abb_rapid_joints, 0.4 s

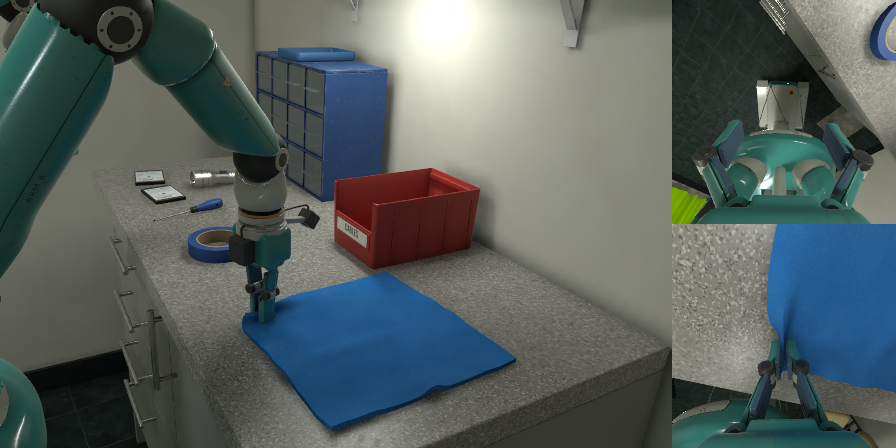R joints 29 12 116 -25 45 12, 367 -417 19, 1 0 -100, -41 -91 0, 5. L joints -37 30 83 -16 80 42, 439 -3 192, 0 0 -100, 0 -100 0, 96. Torso joints 537. Camera -321 -706 454, 90 24 -37, 27 -96 4
T_ROB_R: MoveAbsJ [29.1,11.6,116.1,-25.1,44.7,11.9], vmax, fine, tool0;
T_ROB_R: g_MoveTo 5.1;
T_ROB_L: MoveAbsJ [-36.8,29.7,83.5,-16.2,79.6,41.5], vmax, fine, tool0;
T_ROB_L: g_MoveTo 96.0;
Set_torso [537.4];

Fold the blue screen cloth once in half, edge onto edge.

T_ROB_R: MoveAbsJ [29.9,5.2,111.3,-21.1,55.1,8.5], vmax, fine, tool0;
T_ROB_R: g_MoveTo 4.7;
T_ROB_L: MoveAbsJ [-36.9,29.9,83.3,-16.2,79.6,41.6], vmax, fine, tool0;
